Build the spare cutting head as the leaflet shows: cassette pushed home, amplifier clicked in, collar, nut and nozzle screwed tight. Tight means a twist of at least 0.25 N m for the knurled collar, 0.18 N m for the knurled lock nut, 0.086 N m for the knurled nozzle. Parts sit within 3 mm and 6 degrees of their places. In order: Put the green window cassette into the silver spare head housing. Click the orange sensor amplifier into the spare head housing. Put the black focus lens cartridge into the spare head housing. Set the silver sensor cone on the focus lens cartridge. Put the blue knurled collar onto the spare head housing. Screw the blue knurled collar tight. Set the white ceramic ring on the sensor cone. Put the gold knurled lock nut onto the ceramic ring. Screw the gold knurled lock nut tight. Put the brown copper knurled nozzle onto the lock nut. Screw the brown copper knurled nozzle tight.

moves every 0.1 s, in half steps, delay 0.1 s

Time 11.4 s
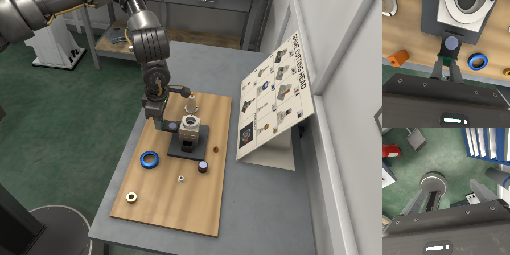C548 R410606220500600500463500407110e350527207 L483663394500600500481500402017e460569444

L508498499500502500500
L514498499
L515500498
L522500496
L535500494
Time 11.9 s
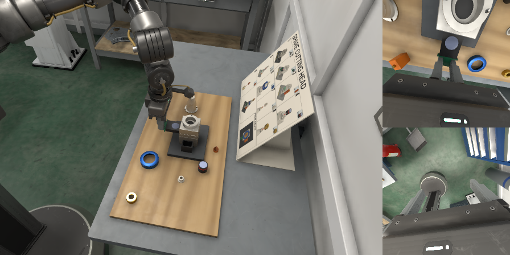C548 R410606220500600500463500407110e350527207 L487663393500600500481500402017e461569443

L546500490
L549500490
L542500492
L528500495
L514500499
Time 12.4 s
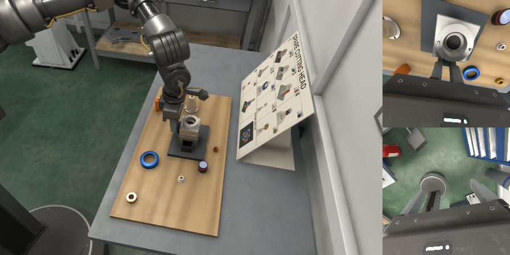C548 R410607220500600500463500407110e350527207 L497663391500600500480500402017e464570437

L506500500
hold
L504500498500500500500
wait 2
L503500500500500500515
hold
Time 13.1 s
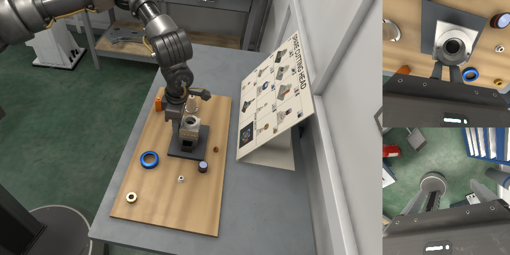C548 R410606220500600500463500407110e350527207 L497663391500600500481500402017e464570436

hold
hold
L502496501
L502482501
L502464501
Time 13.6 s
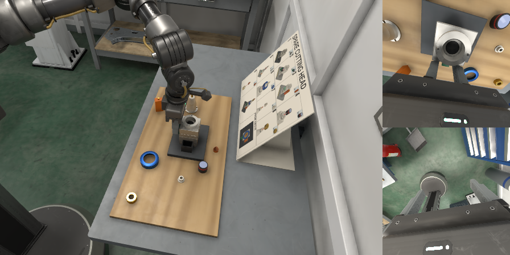C548 R410606220500600500463500407110e350527207 L498662391500600500481500402032e464569436

L498454506498508499500
L491452516498518499500
L477460541500540500500
L467470564502560501500e464478556
L459484586500578500500e451488577
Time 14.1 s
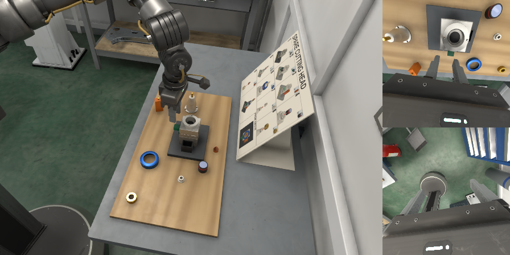C548 R410607220500600500463500407110e350527207 L494651398500600500457500410032e458564444

L454494595500588500520e444500584
L451508598500592500500e442514584
L453518592502588501500
L461528578502576501500
L468534560500562500500
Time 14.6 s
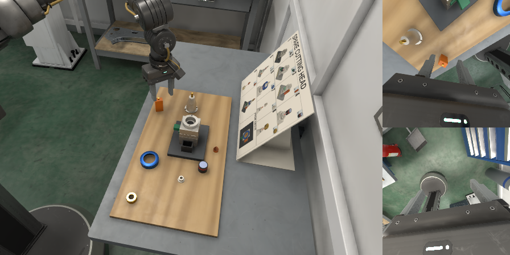C548 R410606220500600500463500407110e350527207 L483654421500600500407500462052e444567464

L481536537500538500500
L490534518500518500500
L498520506
L500508500
hold
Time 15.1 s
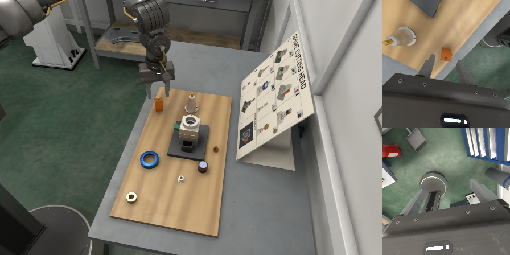C548 R410606220500600500463500407110e350527207 L481660426500600499402500480052e441572468

hold
hold
L499510502
L500522500
L500528500
L500528500e505518497
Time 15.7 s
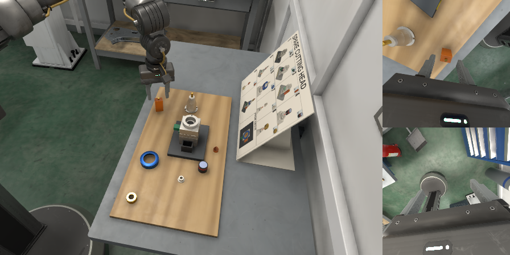C548 R410606220500600500463500407110e350527207 L480663426500600500402500479052e442573468

L499528502501498498500e504518498
L499524502e503516500
L500514500
hold
hold
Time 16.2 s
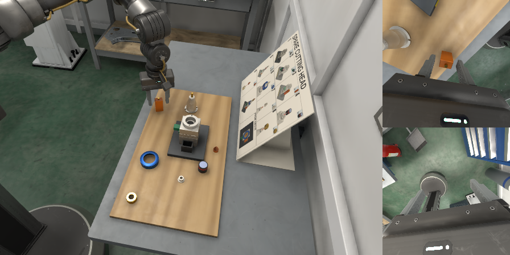C548 R410606220500600500463500407110e350527207 L480668427500600500402500478052e443576468

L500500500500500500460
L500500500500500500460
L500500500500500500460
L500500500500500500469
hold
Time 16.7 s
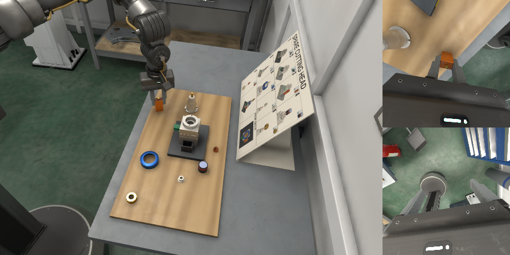C548 R410606220500600500463500407110e350527207 L480668426500600500402500478027e443576468

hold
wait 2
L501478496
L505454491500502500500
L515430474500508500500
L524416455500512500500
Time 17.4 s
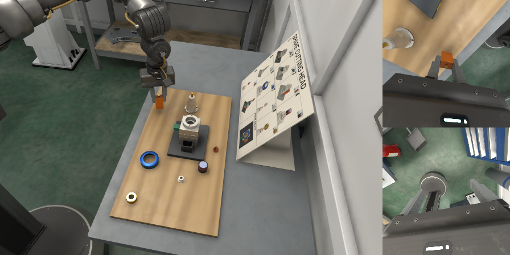C548 R410606220500600500463500407110e350527207 L482661425500600500402500480028e443573467

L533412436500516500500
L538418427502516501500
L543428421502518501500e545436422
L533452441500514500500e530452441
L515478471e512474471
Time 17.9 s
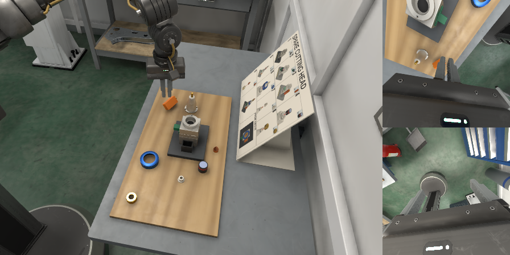C548 R410606220500600500463500407110e350527207 L491642407500600500400500494007e452559452

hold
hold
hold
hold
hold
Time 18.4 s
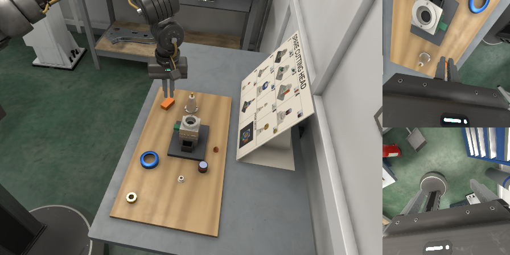C548 R410606220500600500463500407110e350527207 L491642407500600500400500495007e452559452

L501502508497482503540
L500504521492462506540
L499508531489446509540
L499512537489438512534
L500514540490430515500
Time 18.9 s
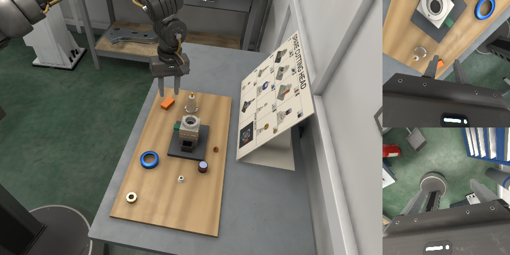C548 R410606220500600500463500407110e350527207 L491643412495600493408493463051e450563457

L500516540490426518500
L500520543491422522500
L500524545493418526500e488520519
L499528547495414530500
L500528545496412531500
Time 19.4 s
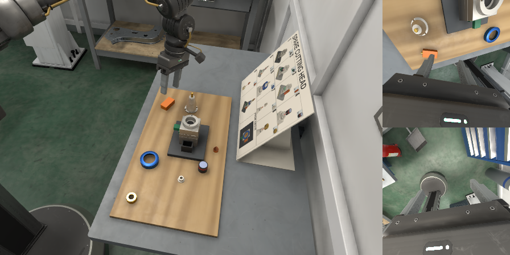C548 R410606220500600500463500407110e350527207 L491648423485597479456475414057e447569462

L500532543499412534500
L500534540499416537500
L499538534502418540500
L499538528504422541500e520516480
L499538523505426542500
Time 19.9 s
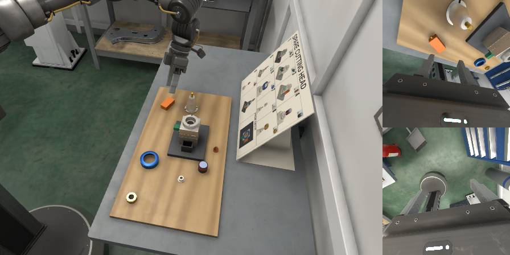C548 R410606220500600500463500407110e350527207 L491657432474590464534474410057e449576461

L500534518507430541500
L499534513508436539500e528526468
L499532510508444536500e528524468
L499530504504462525500
L499526502502478515500
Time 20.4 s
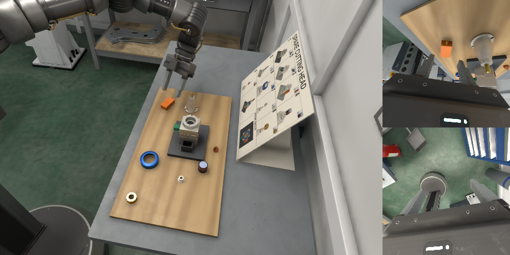C548 R410607220500600500463500407110e350527207 L491666436468583454579497439057e456582454

L499514502502490507500
hold
L500500500500500500500
hold
hold
